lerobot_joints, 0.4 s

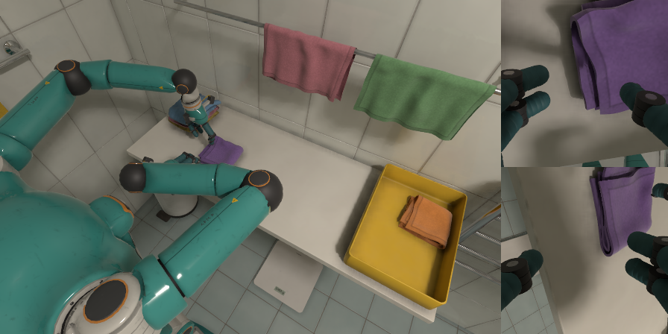R joints 97 33 -81 131 -136 99 -62, 403 19 956, 66 10 -75, 75 -5 65, 66, tips 0 -42 146, 12 41 147, -12 41 147. L joints 102 45 -83 80 -84 77 -42, 562 95 939, 8 -6 -100, -14 -99 5, 55, tips 0 37 145, 12 -35 146, -12 -35 147. Torso joints 464. Base. Camera 101 -459 1667, 48 37 -79, 58 -81 -2
{"right_j1.pos": 97.1, "right_j2.pos": 32.8, "right_j3.pos": -80.6, "right_j4.pos": 131.3, "right_j5.pos": -136.1, "right_j6.pos": 99.0, "right_j7.pos": -61.7, "right_grip.pos": 52, "right_thumb_x.pos": 0.0, "right_thumb_y.pos": -41.9, "right_thumb_z.pos": 145.6, "right_index_x.pos": 11.5, "right_index_y.pos": 41.0, "right_index_z.pos": 147.0, "right_middle_x.pos": -11.5, "right_middle_y.pos": 40.8, "right_middle_z.pos": 146.5, "left_j1.pos": 101.9, "left_j2.pos": 45.3, "left_j3.pos": -83.2, "left_j4.pos": 80.0, "left_j5.pos": -84.1, "left_j6.pos": 77.0, "left_j7.pos": -42.2, "left_grip.pos": 44, "left_thumb_x.pos": 0.0, "left_thumb_y.pos": 36.9, "left_thumb_z.pos": 145.2, "left_index_x.pos": 11.5, "left_index_y.pos": -35.3, "left_index_z.pos": 146.4, "left_middle_x.pos": -11.5, "left_middle_y.pos": -35.4, "left_middle_z.pos": 146.6, "t1.pos": 463.5, "forward.pos": 0.0, "left.pos": 0.0, "turn_left.pos": 0.0}

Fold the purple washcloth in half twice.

{"right_j1.pos": 97.1, "right_j2.pos": 32.8, "right_j3.pos": -80.6, "right_j4.pos": 131.3, "right_j5.pos": -136.1, "right_j6.pos": 99.1, "right_j7.pos": -61.6, "right_grip.pos": 53, "right_thumb_x.pos": 0.0, "right_thumb_y.pos": -42.2, "right_thumb_z.pos": 145.6, "right_index_x.pos": 11.5, "right_index_y.pos": 40.7, "right_index_z.pos": 147.0, "right_middle_x.pos": -11.5, "right_middle_y.pos": 40.4, "right_middle_z.pos": 146.6, "left_j1.pos": 101.5, "left_j2.pos": 39.8, "left_j3.pos": -84.6, "left_j4.pos": 75.5, "left_j5.pos": -83.7, "left_j6.pos": 78.5, "left_j7.pos": -33.5, "left_grip.pos": 33, "left_thumb_x.pos": 0.0, "left_thumb_y.pos": 28.2, "left_thumb_z.pos": 144.3, "left_index_x.pos": 11.5, "left_index_y.pos": -27.9, "left_index_z.pos": 145.5, "left_middle_x.pos": -11.5, "left_middle_y.pos": -28.0, "left_middle_z.pos": 145.7, "t1.pos": 463.5, "forward.pos": 0.1, "left.pos": 0.0, "turn_left.pos": 0.0}
